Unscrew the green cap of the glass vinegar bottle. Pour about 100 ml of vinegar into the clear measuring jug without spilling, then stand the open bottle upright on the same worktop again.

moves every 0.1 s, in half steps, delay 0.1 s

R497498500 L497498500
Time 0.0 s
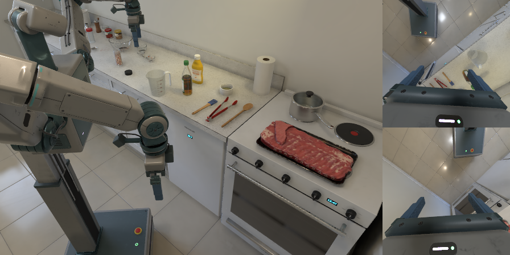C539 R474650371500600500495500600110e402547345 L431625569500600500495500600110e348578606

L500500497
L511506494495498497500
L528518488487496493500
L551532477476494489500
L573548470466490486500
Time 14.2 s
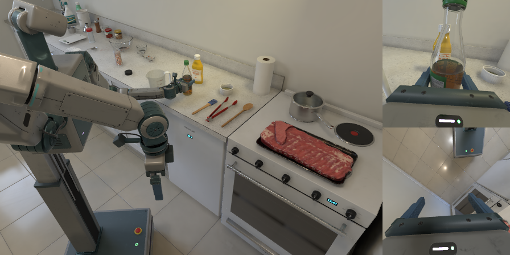C539 R474650371500600500495500600110e402547345 L491715634552509585585500447065e372710583

L499490498500500500490
L499480498
L497466500
L496452498
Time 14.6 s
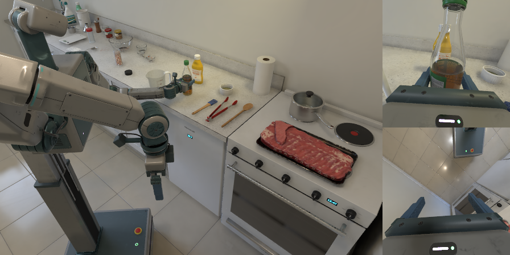C539 R474650371500600500495500600110e402547345 L491715634552509585585500447066e372710584

L496448498
L496452495502500499500
L498462497
L498474497
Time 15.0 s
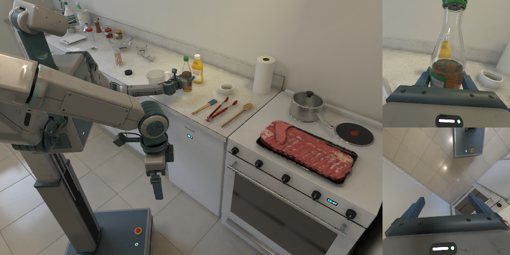C539 R474650371500600500495500600110e401547345 L491708634552509585585500447066e371707587

hold
hold
hold
hold
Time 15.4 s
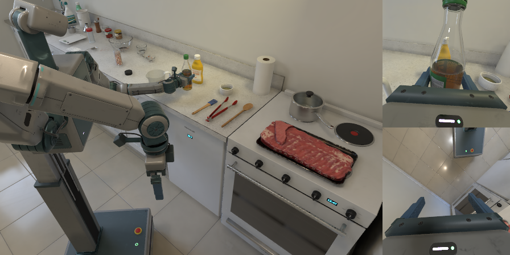C539 R474650371500600500495500600110e401547345 L491706634552509585585500447066e371706588

L498492497
hold
L498490497
hold
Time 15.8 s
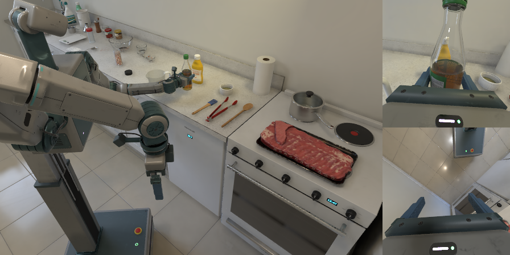C539 R474650371500600500495500600110e401547345 L491706634552509585585500447066e372706588

hold
L496492495
hold
hold
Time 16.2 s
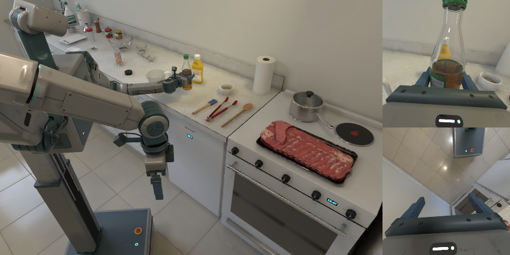C539 R474650371500600500495500600110e401547345 L491705634552509585585500447066e372706588

hold
R497500500502502499500
R501502504506506495500
R506506511514514492500
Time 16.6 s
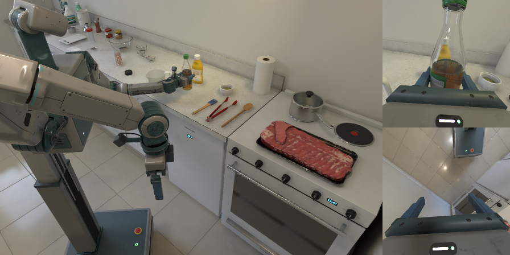C539 R474650371500600500495500600110e401547345 L491705634552509585585500447066e372706588

R512510518521522488500
R518514526530532486500
R526514536539542484500
R534510542548550483500
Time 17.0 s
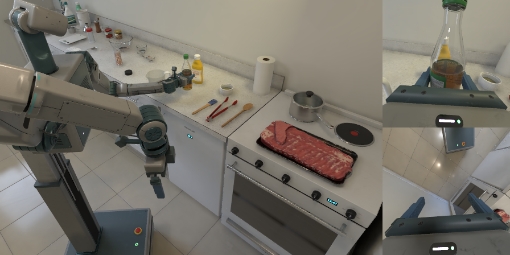C539 R476652375507599511507489599110e401550340 L491705634552509585585500447066e372706588

R540504547558558482500
R544496549566568483500
R549486548574574487500
R554474542583580492500
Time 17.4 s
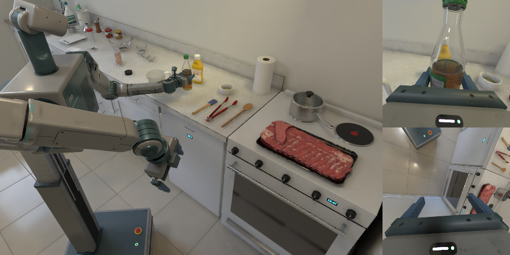C539 R484654384525590537537456582110e399560328 L491705634552509585585500447066e372706588

R557464534594584496500
R559454519602588500500
R558448502610588507500
R555446482617586512500
